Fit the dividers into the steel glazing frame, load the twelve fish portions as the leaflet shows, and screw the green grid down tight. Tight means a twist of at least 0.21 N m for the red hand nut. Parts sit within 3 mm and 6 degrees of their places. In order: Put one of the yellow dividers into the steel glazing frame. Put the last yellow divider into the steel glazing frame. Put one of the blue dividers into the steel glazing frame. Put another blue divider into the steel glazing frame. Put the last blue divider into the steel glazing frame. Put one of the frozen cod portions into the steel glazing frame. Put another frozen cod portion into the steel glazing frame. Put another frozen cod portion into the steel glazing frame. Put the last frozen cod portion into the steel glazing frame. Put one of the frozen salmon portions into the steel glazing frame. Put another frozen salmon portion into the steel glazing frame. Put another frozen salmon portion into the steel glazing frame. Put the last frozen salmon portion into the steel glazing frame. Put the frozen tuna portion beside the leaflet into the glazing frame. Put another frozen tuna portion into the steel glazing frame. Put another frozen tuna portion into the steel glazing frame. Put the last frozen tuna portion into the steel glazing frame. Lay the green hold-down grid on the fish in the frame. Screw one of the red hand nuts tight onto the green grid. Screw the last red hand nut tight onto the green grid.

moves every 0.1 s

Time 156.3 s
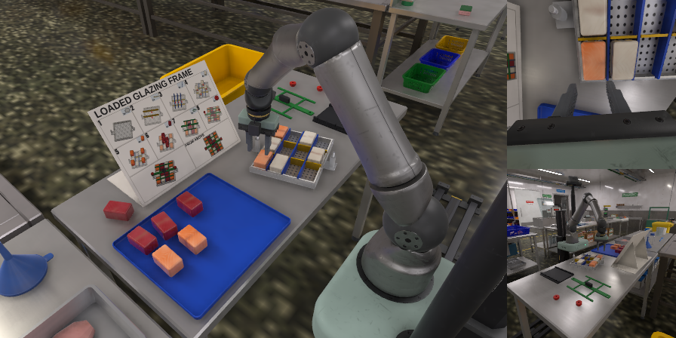C541 R500670466499600501595501469047e531558399

R479498467499486499500
R480500468499483500500
R482501468500483500500
R482500469500483500500
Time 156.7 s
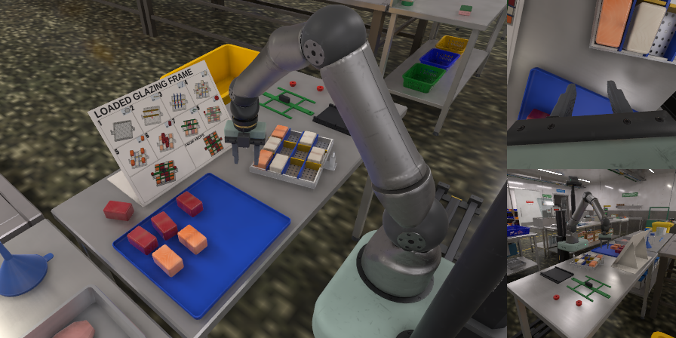C541 R492670452500600501600500492048e532555393

R481500469500483500503
R482500470500483500500
R482500470500483500500
R481500470500483500500
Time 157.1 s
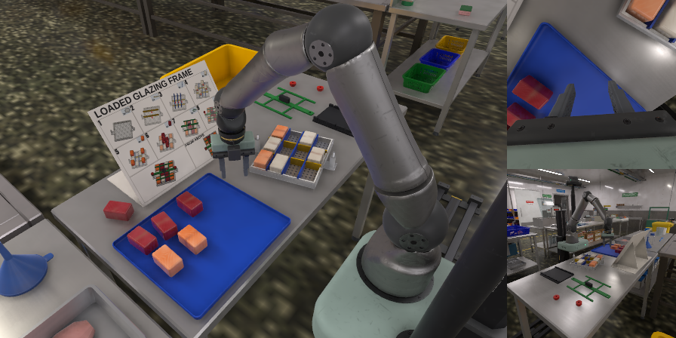C541 R484669438500600501598500519051e533553387

R482499470499483500500
R482499470499482500500
R482499469500483500504
R482499468500483500500
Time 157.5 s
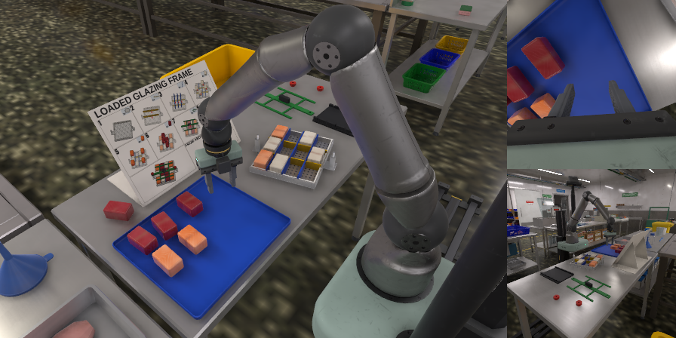C541 R476669424500600501590500544055e532553383

R482499468500483500500
R482499469500483500500
R481500468500483500500
R480503466499485500500
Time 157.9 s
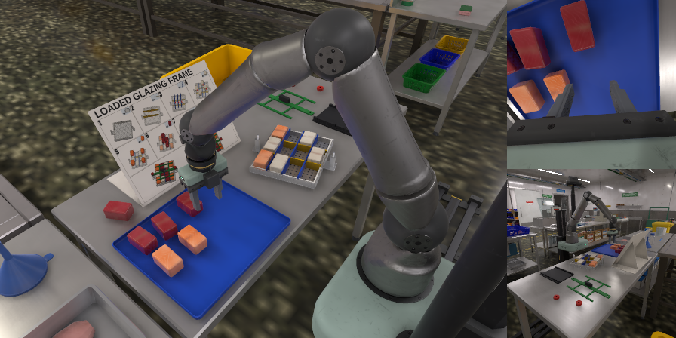C541 R468669410500600501575500566055e531553379

R479507464499488500500
R482512469500492500500
R486516476500496500500
R491518486
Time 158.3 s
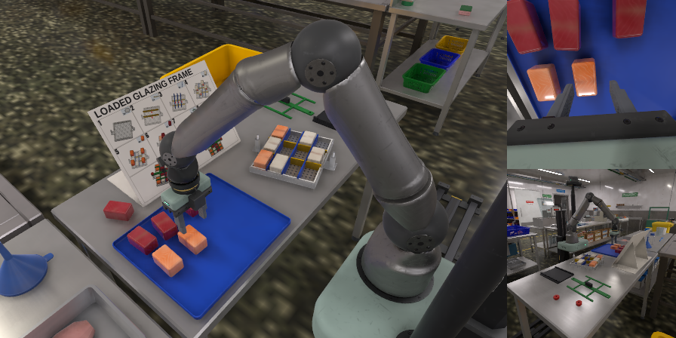C541 R461674396500600500566500575055e525556375

R496518494500500501500
R499515499
R500511500
R500508500
